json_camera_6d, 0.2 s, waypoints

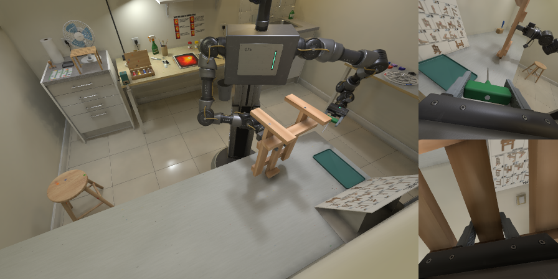R 359 34 957, 50 61 -61, 86 -38 33, 48. L 753 -112 1182, -63 74 -23, -75 -51 42, 75. Base. Camera 975, -2 -69 -73
{"right": {"position": [0.359, 0.034, 0.957], "rotation": [0.025, 0.694, 0.719, 0.864, -0.376, 0.334], "gripper": 0.048}, "left": {"position": [0.753, -0.112, 1.182], "rotation": [-0.197, -0.437, -0.877, -0.748, -0.512, 0.423], "gripper": 0.075}, "base": [0.000, 0.000, 0.000]}

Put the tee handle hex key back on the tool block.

{"right": {"position": [0.359, 0.037, 0.960], "rotation": [0.020, 0.690, 0.723, 0.865, -0.375, 0.334], "gripper": 0.038}, "left": {"position": [0.760, -0.112, 1.196], "rotation": [-0.226, -0.445, -0.867, -0.777, -0.455, 0.436], "gripper": 0.065}, "base": [0.000, 0.000, 0.000]}
